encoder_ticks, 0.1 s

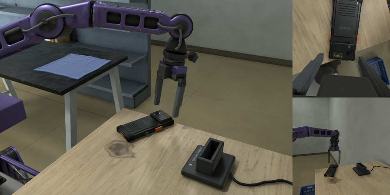R joints -34 62 -17 37 9 91 140, 601 292 51, -8 -15 -99, -90 43 0, 80. Torso joints 55. Camera 918 -372 468, -44 77 -46, 87 50 -1
1659,2748,1850,2464,2150,3082,3637,80,55

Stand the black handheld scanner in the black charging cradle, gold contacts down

1652,2743,1850,2516,2152,3037,3641,80,55
